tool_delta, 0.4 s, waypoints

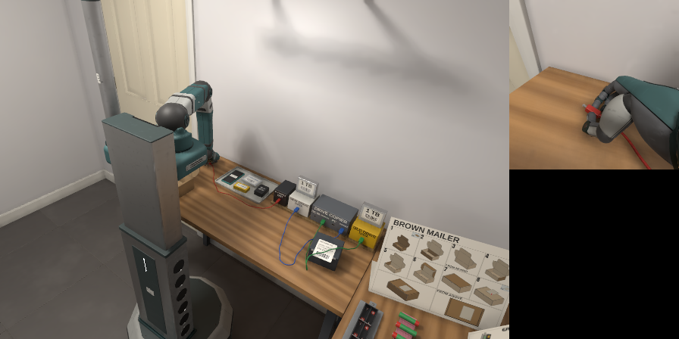R -214 1008 1608, -37 87 34, 68 0 73, 3, tips 18 33 106, 19 57 108, 7 44 74. Base. Camera 1005, 3 54 84, 100 -6 0

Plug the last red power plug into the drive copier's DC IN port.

R509500478500500500497t501509496i501491495m500500495 B500500500
